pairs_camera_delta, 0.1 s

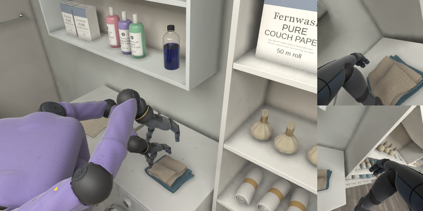R 13 112 930, 5 82 57, 100 -7 1, 83, tips 17 -11 104, 26 92 107, 7 92 107. L 5 257 1277, 15 77 62, -72 51 -47, 83, tips 17 20 99, 26 -101 102, 7 -101 102. Camera 1062, -5 -82 -57

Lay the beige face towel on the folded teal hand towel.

R: position x=+0 y=+0 z=+0 | L: position x=-27 y=-33 z=+12 rotation rx=+0.7 ry=+5.3 rz=+3.0 thumb thumb_x=+1 thumb_y=+0 thumb_z=+0 index index_x=+0 index_y=+0 index_z=+0 middle middle_x=+0 middle_y=+0 middle_z=+0
